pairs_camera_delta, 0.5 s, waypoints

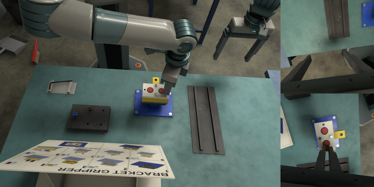R 101 -15 755, -3 51 86, 35 -80 49, 11. L 355 -142 787, -4 51 86, -100 -6 -1, 112. Base. Camera 756, 3 -51 -86

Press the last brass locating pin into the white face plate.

R: position x=+0 y=-3 z=-4 rotation rx=+0.1 ry=+0.0 rz=+0.1 grip=+11 | L: position x=+0 y=-1 z=+0 rotation rx=+0.0 ry=+0.1 rz=-0.1 | base forward=+0 left=+0 turn_left=+0.0
